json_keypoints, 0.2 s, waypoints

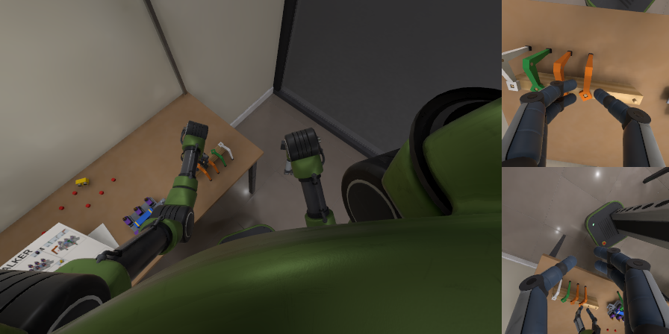R 317 -248 318, -13 2 -99, -88 45 12, 25, tips 0 -22 146, 12 21 147, -12 21 147. L 510 92 129, 4 -6 -100, -50 86 -7, 24, tips 0 21 146, 12 -21 147, -12 -20 147. Base. Camera 88 -20 1006, 36 -12 -93, -32 -95 0
{"right": {"points": [332.2, -250.3, 437.3, 336.8, -258.0, 315.5, 296.9, -237.7, 321.1], "thumb": [0.0, -21.6, 145.6], "index": [11.5, 20.6, 147.1], "middle": [-11.5, 20.7, 147.0]}, "left": {"points": [505.5, 99.3, 248.3, 499.3, 111.5, 127.1, 521.6, 73.2, 130.2], "thumb": [0.0, 21.1, 145.8], "index": [11.5, -20.6, 147.0], "middle": [-11.5, -20.2, 146.7]}, "base": [0.0, 0.0, 0.000]}

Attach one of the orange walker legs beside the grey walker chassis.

{"right": {"points": [331.3, -250.1, 437.6, 336.1, -257.9, 315.8, 296.0, -237.4, 321.4], "thumb": [0.0, -22.0, 145.1], "index": [11.5, 20.5, 147.3], "middle": [-11.5, 20.7, 147.2]}, "left": {"points": [506.6, 97.8, 234.1, 498.7, 111.8, 113.1, 520.3, 73.2, 115.4], "thumb": [0.0, 21.2, 145.8], "index": [11.5, -20.7, 146.9], "middle": [-11.5, -20.2, 146.6]}, "base": [-0.1, -0.1, 0.000]}
